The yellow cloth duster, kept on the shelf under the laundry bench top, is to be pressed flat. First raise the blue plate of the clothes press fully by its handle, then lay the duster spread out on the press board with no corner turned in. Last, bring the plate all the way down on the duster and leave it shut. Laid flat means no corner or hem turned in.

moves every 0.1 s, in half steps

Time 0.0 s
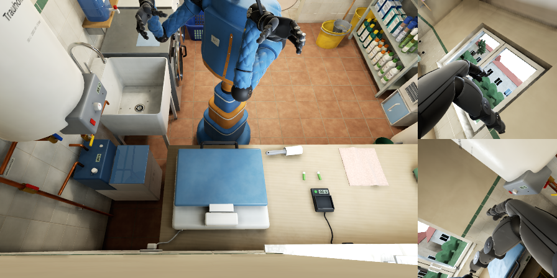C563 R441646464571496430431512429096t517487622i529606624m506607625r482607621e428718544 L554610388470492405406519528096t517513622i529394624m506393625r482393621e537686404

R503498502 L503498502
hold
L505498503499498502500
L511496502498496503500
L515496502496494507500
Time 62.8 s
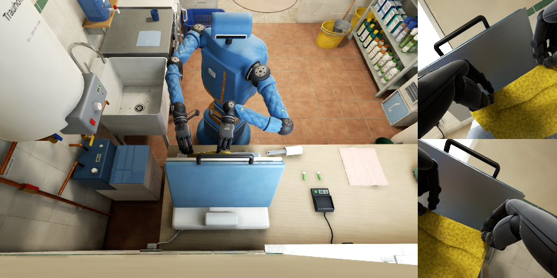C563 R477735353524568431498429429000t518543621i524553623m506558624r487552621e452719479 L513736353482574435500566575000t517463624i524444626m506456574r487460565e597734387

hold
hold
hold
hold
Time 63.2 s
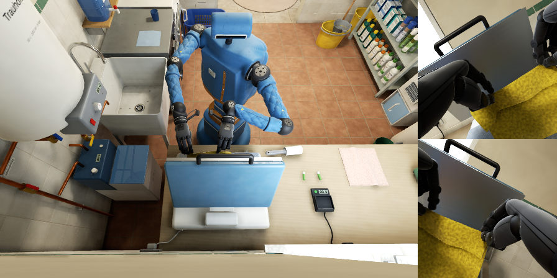C563 R477735353524568431498429429000t518543621i524553623m506558624r487552621e452719479 L513736353482574435500566575000t517463624i524444626m506456574r487460565e597734387

hold
hold
hold
hold
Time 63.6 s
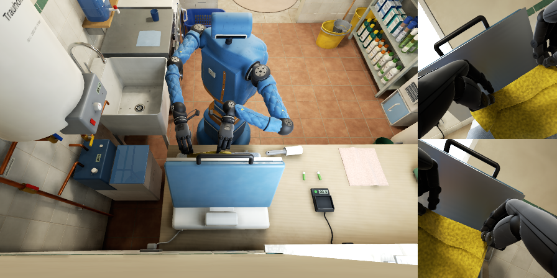C563 R477735353524568431498429429000t518543621i524553623m506558624r487552621e452719479 L513736353482574435500566575000t517463624i524444626m506456574r487460565e597734387

hold
hold
hold
hold
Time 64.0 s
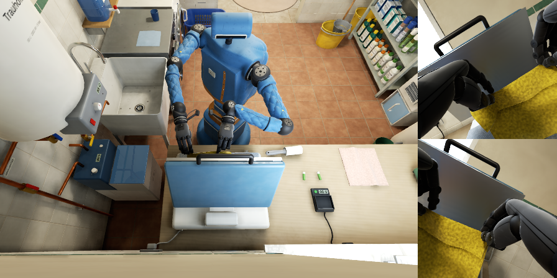C563 R477735353524568431498429429000t518543621i524553623m506558624r487552621e452719479 L513736353482574435500566575000t517463624i524444626m506456574r487460565e597734387

hold
hold
R502516494493502503500 L502512489493498500500
R502532482488502504500 L501528479489498502500
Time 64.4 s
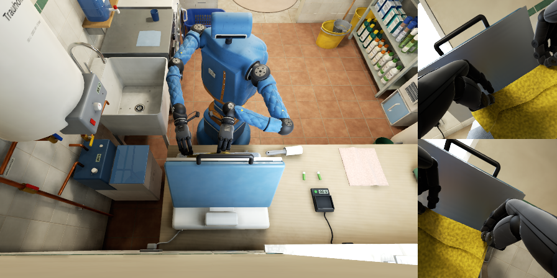C563 R477737351523567429499427431000t518543621i524553623m506558624r487552621e454720478 L513738351482572433499568573000t517463624i524444626m506456574r487460565e597735387

R505538492492500505500 L501532487
R504530509498500503500 L500526504
R501522529506500502500 L498520525506500499500
R499518542512500503500t500504499 L498518537512502496500e492496497
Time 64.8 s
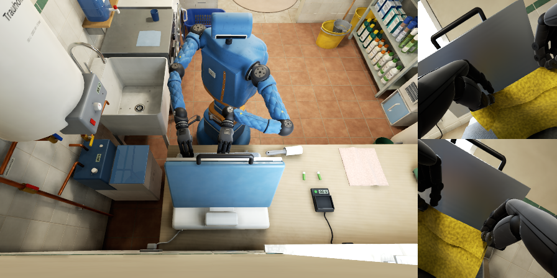C563 R477744352521568430501428430000t518543621i524553623m506558624r487552621e454729478 L513744353482573434499567574000t517463624i524444625m506456574r487460565e598738388

R500522548517498504500 L499524542518504497500
R503532544519496503500 L502530542520502498500
R504538543521496504500t500505498 L501538539521502497500
R502542542523496505500r500499500 L500542538524504496500
